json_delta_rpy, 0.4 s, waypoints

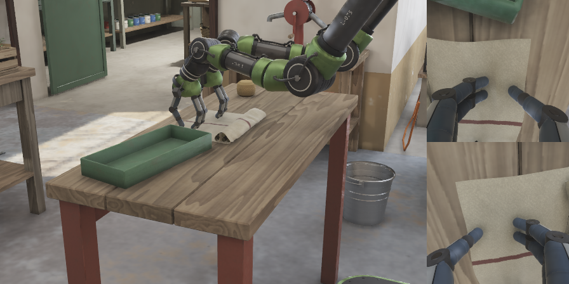R 676 -72 20, -4 0 -100, -100 0 4, 45, tips 0 -31 146, 12 31 147, -12 31 147. L 676 77 21, -4 0 -100, 100 0 -4, 29, tips 0 24 145, 12 -22 147, -12 -22 147. Base. Camera -87 1468 511, 41 -85 -33, -90 -44 -1

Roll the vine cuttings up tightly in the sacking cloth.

{"right": {"position": {"x": 6.5, "y": 0.3, "z": -3.5}, "rotation": {"roll": -0.2, "pitch": 1.7, "yaw": 0.0}, "grip": 0.29, "thumb": {"thumb_x": 0.0, "thumb_y": 3.8, "thumb_z": 0.0}, "index": {"index_x": 0.0, "index_y": -4.9, "index_z": 0.0}, "middle": {"middle_x": 0.0, "middle_y": -4.0, "middle_z": 0.0}}, "left": {"position": {"x": 5.6, "y": 0.0, "z": -3.6}, "rotation": {"roll": -0.1, "pitch": 1.8, "yaw": 0.0}, "grip": 0.28, "thumb": {"thumb_x": 0.0, "thumb_y": 3.1, "thumb_z": -0.2}, "index": {"index_x": 0.0, "index_y": -3.6, "index_z": -0.1}, "middle": {"middle_x": 0.0, "middle_y": -3.6, "middle_z": -0.1}}, "base": {"forward": 0.0, "left": 0.1, "turn_left": 0.0}}
